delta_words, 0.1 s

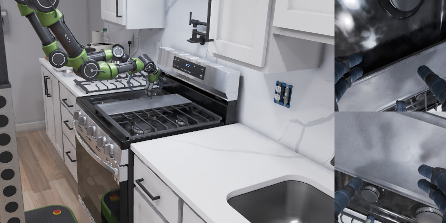R -51 622 2079, 3 95 31, -62 26 -74, 81, tips 0 -50 145, 12 49 146, -12 48 147. L -147 623 2181, 31 94 -15, 95 -30 11, 82, tips 0 50 146, 12 -49 147, -12 -49 147. Base. Camera 725, 1 34 94, 100 -3 0

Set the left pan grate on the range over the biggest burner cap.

R right 23 up 1 away 13 cw 2 tipleft 1 open 1t500500500i500500500m500500500 L left 1 up 2 away 4 tipnear 1 ccw 4 tipleft 3 open 1t500500500i500500500m500500500 B500500500
